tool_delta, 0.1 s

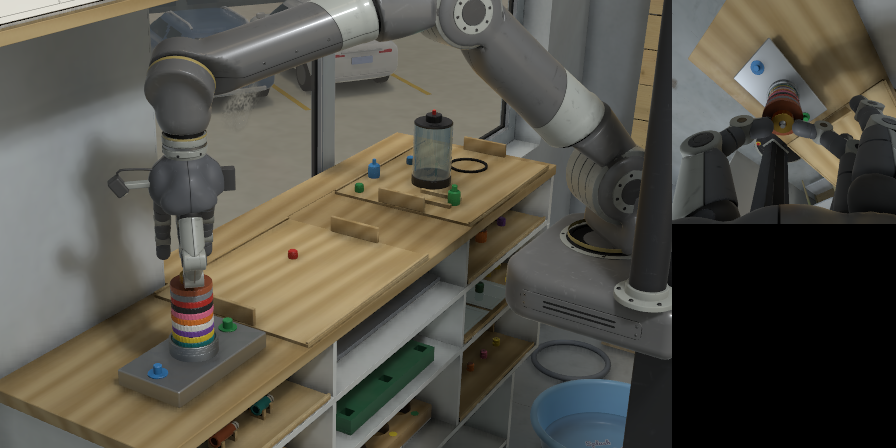R -195 664 1373, 0 100 0, -22 0 98, 22, tips 0 -25 158, 30 94 176, 0 20 159, -30 95 176. Base. Camera 812, 0 39 92, 100 -1 0

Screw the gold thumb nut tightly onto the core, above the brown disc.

R502501501500500450507t500497500i500501499m500504500r500501500
